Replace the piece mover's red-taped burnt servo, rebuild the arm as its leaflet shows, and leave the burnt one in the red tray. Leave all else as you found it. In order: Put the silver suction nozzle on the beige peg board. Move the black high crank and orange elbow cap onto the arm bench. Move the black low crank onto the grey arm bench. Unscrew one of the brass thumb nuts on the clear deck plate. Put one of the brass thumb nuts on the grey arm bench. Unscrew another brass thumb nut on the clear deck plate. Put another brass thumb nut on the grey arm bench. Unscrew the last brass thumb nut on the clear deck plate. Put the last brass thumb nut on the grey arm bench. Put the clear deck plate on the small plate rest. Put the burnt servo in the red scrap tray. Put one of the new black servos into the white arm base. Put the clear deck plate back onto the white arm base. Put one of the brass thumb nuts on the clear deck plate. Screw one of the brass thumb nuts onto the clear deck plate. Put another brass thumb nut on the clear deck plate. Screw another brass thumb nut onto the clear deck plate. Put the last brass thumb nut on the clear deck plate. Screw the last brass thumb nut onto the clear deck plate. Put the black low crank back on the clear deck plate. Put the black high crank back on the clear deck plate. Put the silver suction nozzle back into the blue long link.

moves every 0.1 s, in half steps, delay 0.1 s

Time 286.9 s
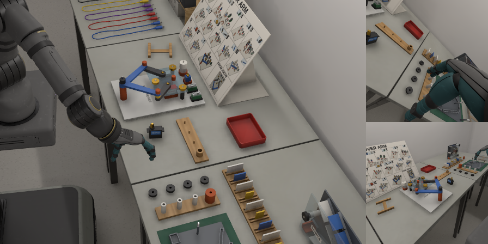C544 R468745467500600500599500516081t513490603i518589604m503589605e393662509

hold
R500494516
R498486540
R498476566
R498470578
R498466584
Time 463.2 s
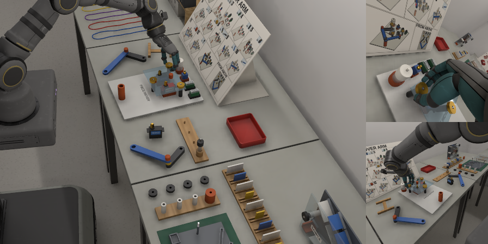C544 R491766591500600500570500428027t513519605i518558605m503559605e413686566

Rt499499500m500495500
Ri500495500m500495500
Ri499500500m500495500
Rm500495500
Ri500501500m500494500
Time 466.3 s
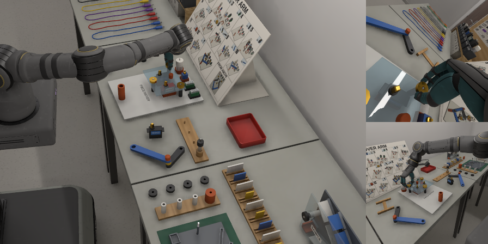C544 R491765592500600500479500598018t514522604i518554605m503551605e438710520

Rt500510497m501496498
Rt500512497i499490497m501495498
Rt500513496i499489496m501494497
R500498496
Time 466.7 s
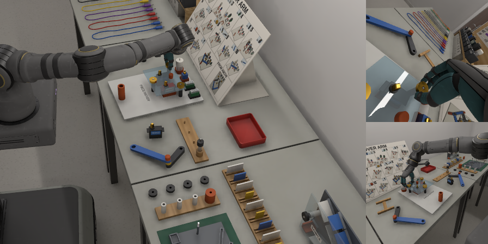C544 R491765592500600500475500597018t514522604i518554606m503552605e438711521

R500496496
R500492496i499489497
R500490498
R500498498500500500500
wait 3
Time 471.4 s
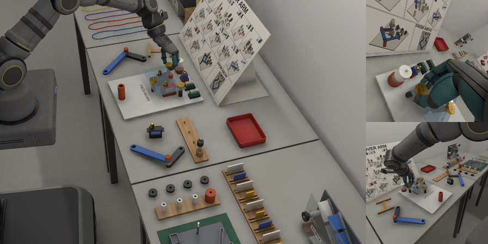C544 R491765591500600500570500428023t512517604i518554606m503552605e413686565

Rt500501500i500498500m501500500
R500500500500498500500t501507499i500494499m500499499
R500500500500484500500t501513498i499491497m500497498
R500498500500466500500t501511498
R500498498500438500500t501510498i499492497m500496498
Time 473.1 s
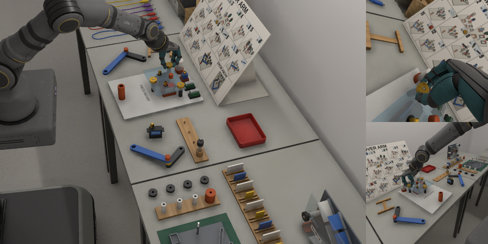C544 R491766592500600498574502568018t512522604i518553605m503552605e424679528

R502496496506390502500
R502498496504390502500
R502498496504392502500
R500498496504404502500
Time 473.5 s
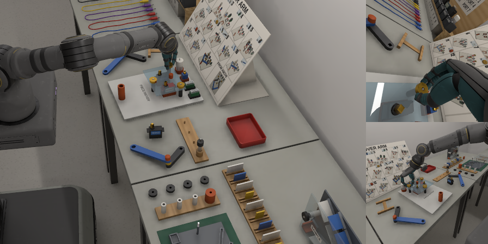C544 R491765592500600499518501598018t513521604i518553605m504550605e435703514

R500498496502422502500
R500500494502450502500
hold
Rt498512497i499491497m500496498
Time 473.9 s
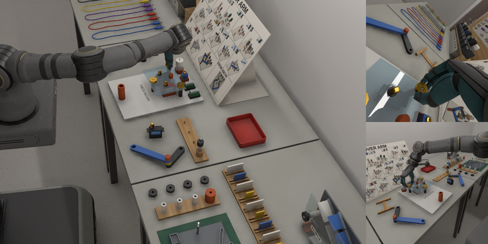C544 R491765592500600500480500598018t515521604i518553605m504550606e438710519

R500498496t498513497i499489497
Rt498514496m500495497
hold
Rt499510497i500491497m500496498
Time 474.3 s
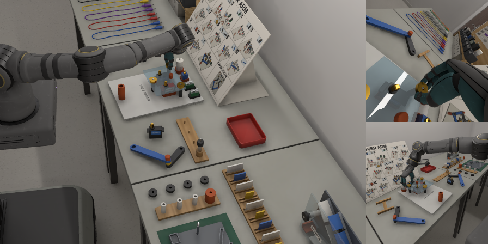C544 R491765592500600500475500597018t514522604i518554606m503551606e438711521

R502496496t500503499i500497499m500498500
R502494496500502500500t500499500i500501500m500501500
R502488498500516500500t500498500i499501500
R500484498500536500500t500498500i499501500m500502500
R500484498500566500500t500497500i500501500m500502500
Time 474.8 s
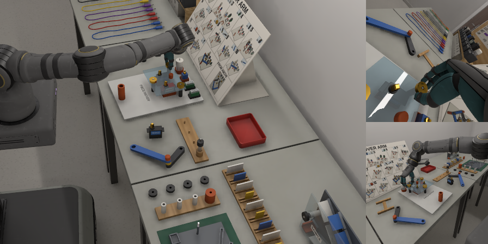C544 R491765592500600500477500597021t514521604i518556606m503553606e438711520

R500490498500594500500t500495500i500506499m500507500e468422446
R500496498500612500500t499494500i500508499m501510499
R498500498500622500500t499497500i500506499
R498502498500624500500
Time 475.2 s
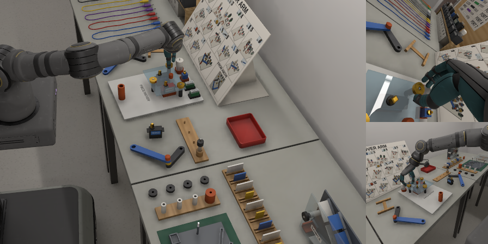C544 R491763592500600499518501598031t514516604i518561605m503558606e434701513

R496502498502624500500m500502500
R500500496502626498500
R502492496502626498500
R506486496502628496500e415444660
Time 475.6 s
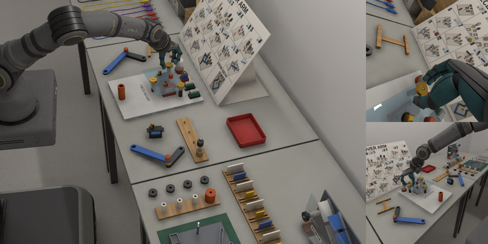C544 R490765592498600498574503568036t513515604i518564605m503563605e424680526

R506480498502628494500
R506484498500628494500
R504490500500628494500
R502494500498626496500
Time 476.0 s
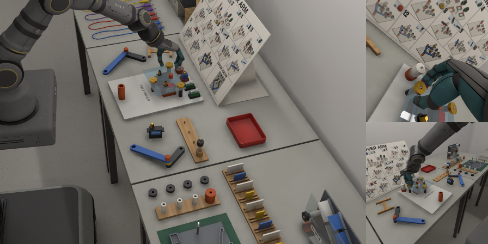C544 R491763591498600500600502508036t513515604i518564605m503564605e412673548

R500498502498624498500
R496502502496606498500
R494508502496584500500
R494514500498552500500
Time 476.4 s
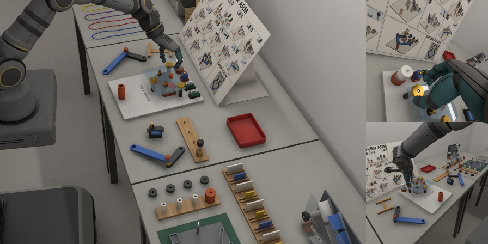C544 R492763591500600501584501446036t513515604i518564605m503564605e413680559

R496516498
hold
hold
hold
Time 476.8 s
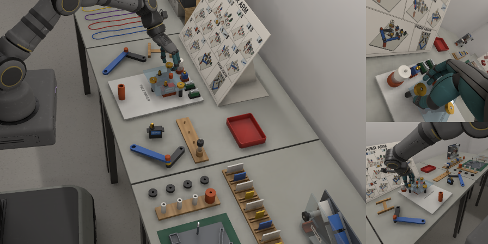C544 R491765591500600500570500428036t513515604i518564605m503564605e415685563

hold
R500500498t500503500i500498500m500498500
Rt500505500i500496500m500495500
hold
Rt500504500i500496500m500495500
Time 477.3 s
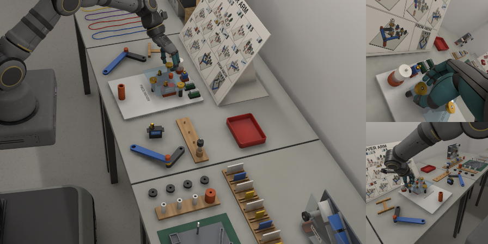C544 R491765591500600500570500428030t513518604i518561605m503561605e415685563

Rt500503500i500496500m500495500
Rt500498500i500496500
Ri500496500m500495500
Ri500496500m500495500
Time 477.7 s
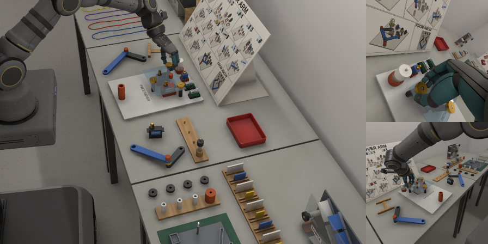C544 R491765591500600500570500428025t513519604i518557605m503555605e415685563

Ri500496500
Ri500498500m500495500
Ri500501500m500495500
Rm500495500
Rt500503500i500498500m500500499
Rt500508499i500494499m500499499
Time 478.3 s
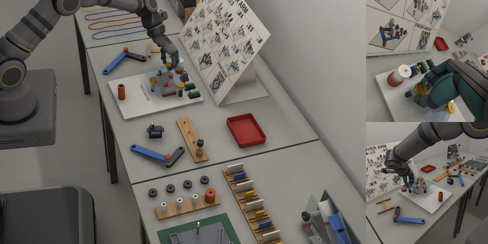C544 R491765591500600500570500428022t513518604i518555605m503549606e415685563

Rt501513498i500491498m500497498
Rt501510498i500493498
Rt501510498i499492498m500495498
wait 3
R500500500500498500500
R500500500500484500500
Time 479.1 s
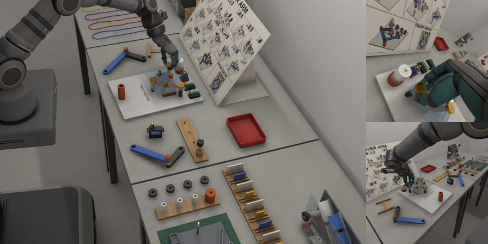C544 R491765591500600500570500428018t513520604i517553606m503549605e415685563

R502500500500464500500
R502498500500438500500
R502498500500416500500t500510498
R502498500500400500500
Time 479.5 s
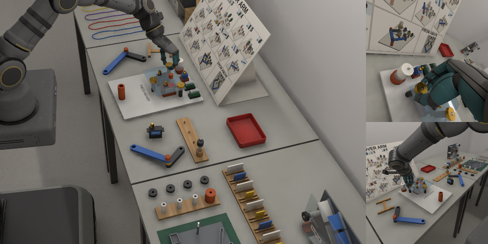C544 R491765591500600500585500448019t513520604i517553606m503549605e413680560

R500498500500394500500
R500500500500392500500m501497499
R498500500500390502500
R498500500500390502500t500511498i500491498m501496499
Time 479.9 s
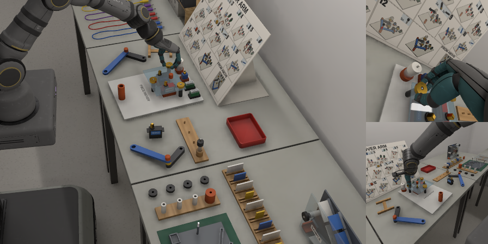C544 R491765591500600500600500494018t513520604i517553606m503549605e411675554

R496502500500390502500t500512497i500490497e554506378
R496502500502390500500t500512497i500488496m500494498
R498502502502390500500t500512497m500493497
R498500500504390500500i500487496
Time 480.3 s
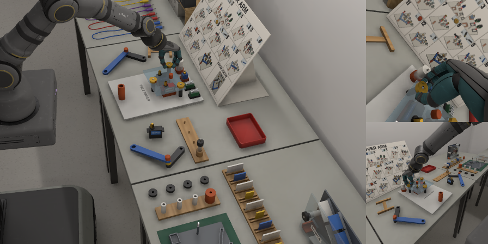C544 R491765592499600498586501550018t512522604i518555606m503550606e417674538

R498496500504390502500t502511497
R500496498504390502500
R500496496504390502500
R500498496504390502500
